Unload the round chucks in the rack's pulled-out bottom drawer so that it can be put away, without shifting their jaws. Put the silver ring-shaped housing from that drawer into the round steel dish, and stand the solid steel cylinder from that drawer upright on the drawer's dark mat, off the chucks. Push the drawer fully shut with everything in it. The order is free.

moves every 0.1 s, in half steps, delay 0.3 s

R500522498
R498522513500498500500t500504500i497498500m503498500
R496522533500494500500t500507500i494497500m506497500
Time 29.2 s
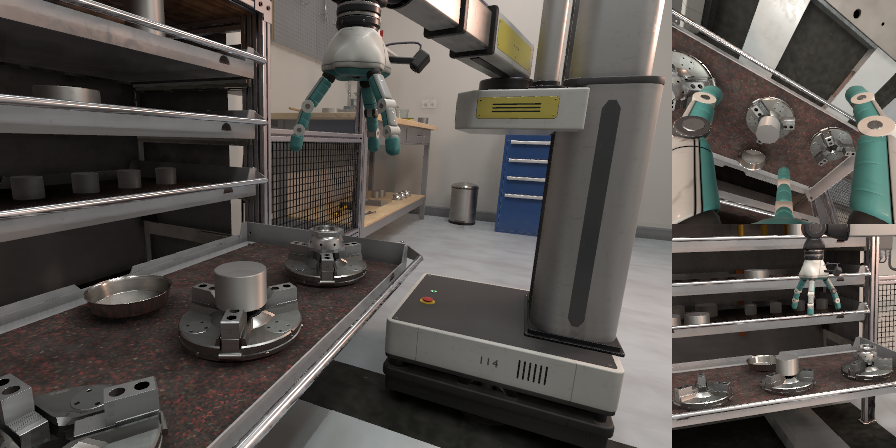C512 R507501394500600501457501410142t500418647i571541647m429541647e521443410

R490522561500490502500t500510500i492495500m508495500
R488522583502486502500t500510500i491495500m509495500
R487522600502482502500t500508500i491495500m509495500
R487522604502482502500t500506500i497498500m503498500
R487522604502482502500i497498500m503498500
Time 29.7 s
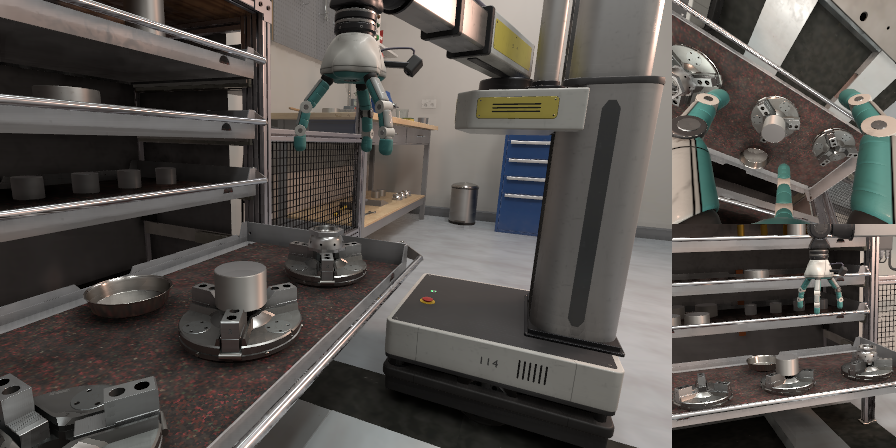C512 R506502403500600501462501408130t500427647i563536647m437536647e521443416

R485520602502482502500t500504501i487493501m513493501
R485520602502482502500t500496500i500500499m500500499
R487520602503482504500t500499499i501501499m499501499
R487520604503482504500t500500499i505503499m495503499
R487518604502482502500
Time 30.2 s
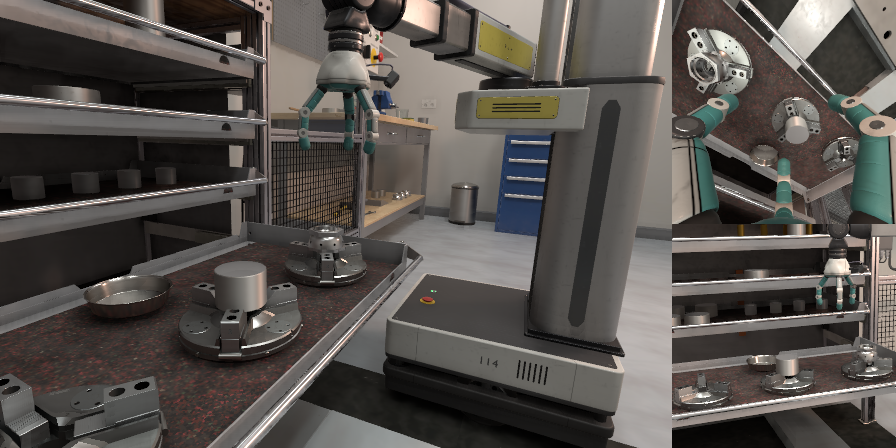C512 R503502431498600502478501403106t500436647i552530648m448530648e521443441

R486518604502482502500
R485518602502482502500
R487516602502484502500
R487516602503484504500
R489516589503484504500
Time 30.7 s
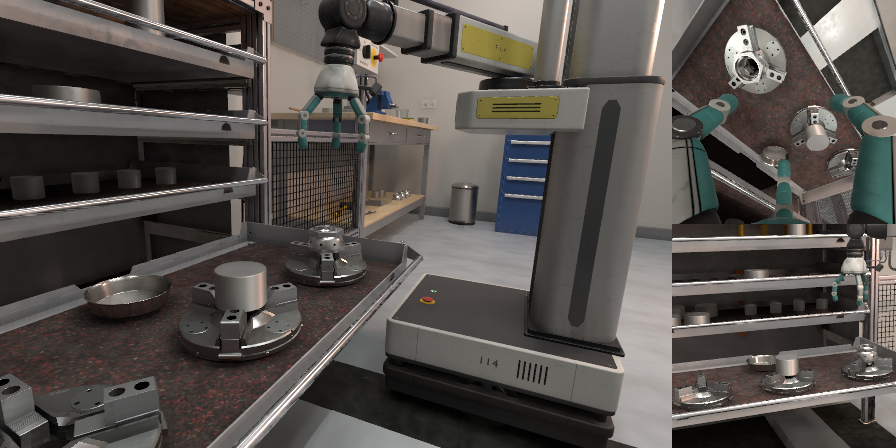C512 R499502458496600502494502400113t500435647i556532647m444532647e521443465

R490516569502488502500
R493516542502494500500
hold
hold
hold
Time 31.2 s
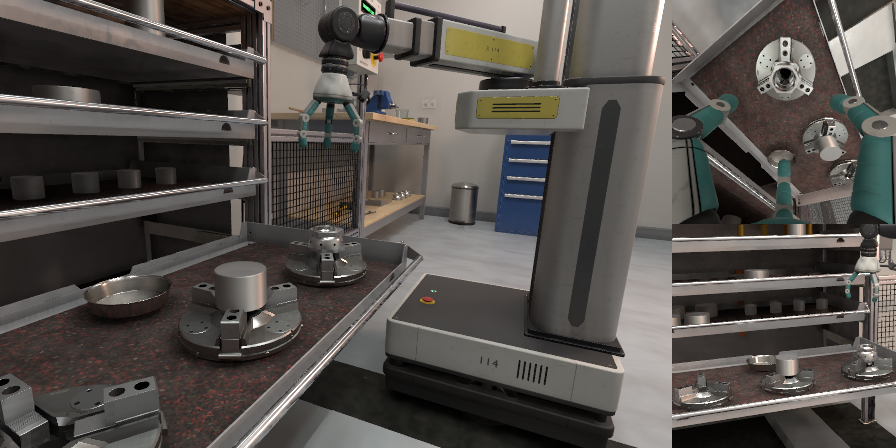C512 R497502481495600502507503400113t500435647i556532647m444532647e521443486

hold
hold
R500522498e514506520
R500532500e514516520
R500544500e514528520
R498554498e514538520
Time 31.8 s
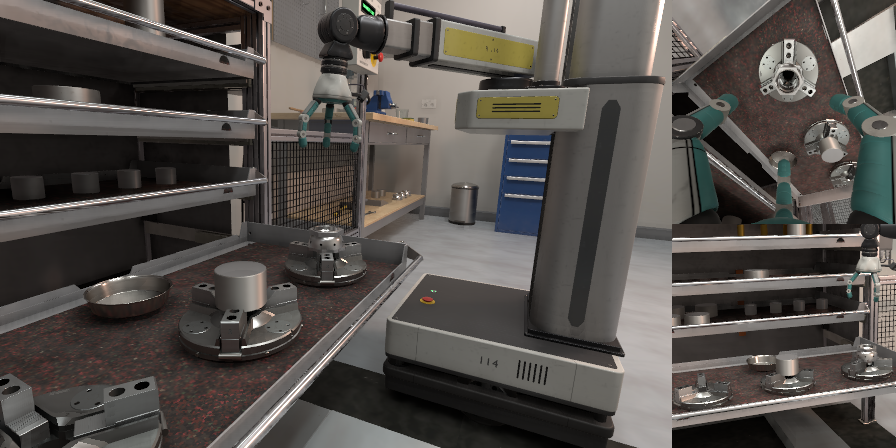C512 R497502482495600503508503400113t500435647i556532647m444532647e521443487

R498564498e512544520
R500572498e512546520
R500574498e512546520
R500574498e512546520
R500574498e512546520
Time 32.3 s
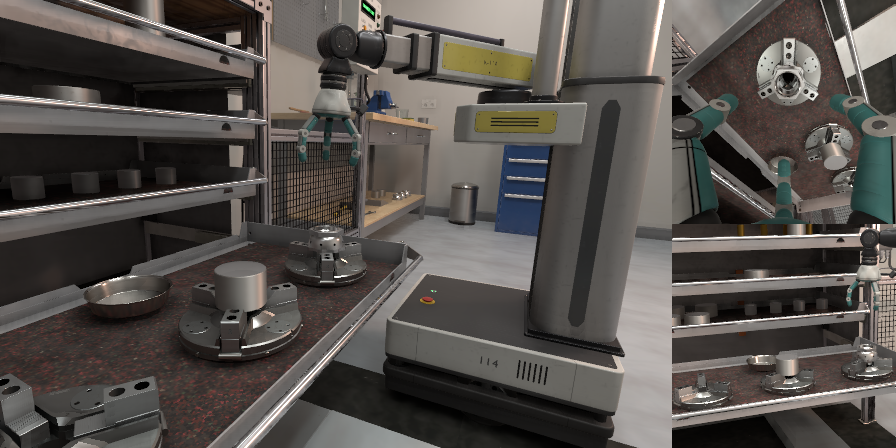C512 R497511482495600503508503400113t500435647i556532647m444532647e521451488

R500572500e514546520
R500574500e511546518
R500574498e511546518
R500572498e511546518
R498574498e511546518
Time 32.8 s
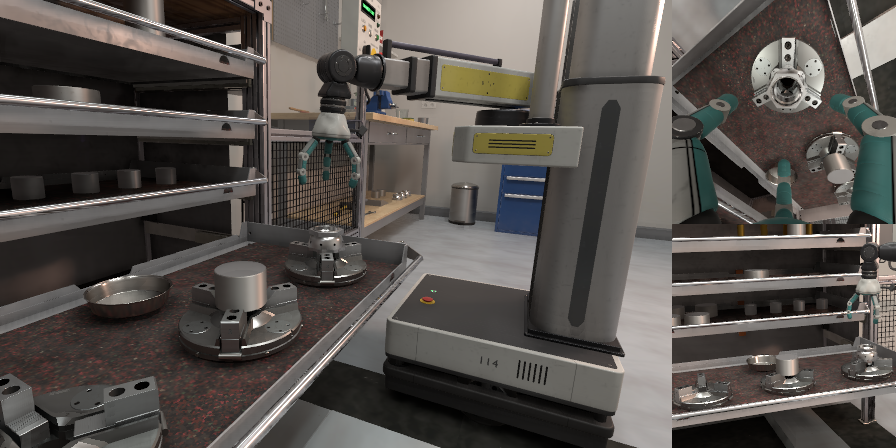C512 R497524482495600503508503400113t500435647i556532647m444532647e521463488

R498572500e511546518
R500574498e511546518
R500572498e511546518
R500572498e511546516
R500572500e511546518
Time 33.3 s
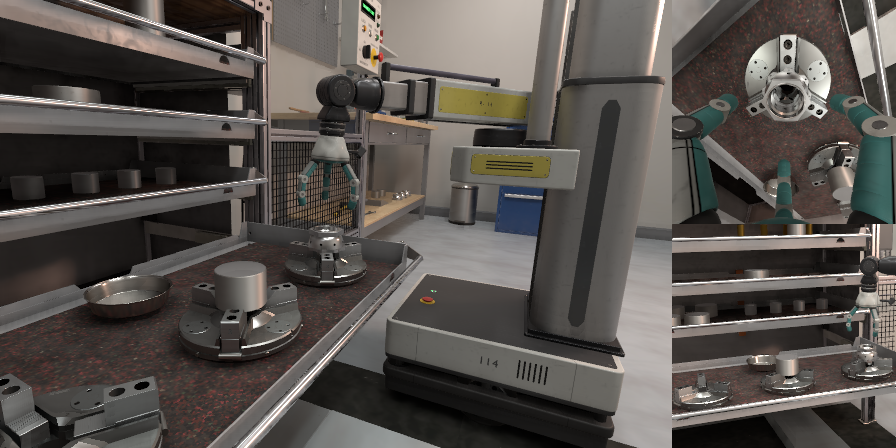C512 R497537482495600503508503400113t500435647i556532647m444532647e521476488

R500572500e511546518
R500566498e511546516
R500556498e511542516
R500540498e511526516
R500524500e511510516
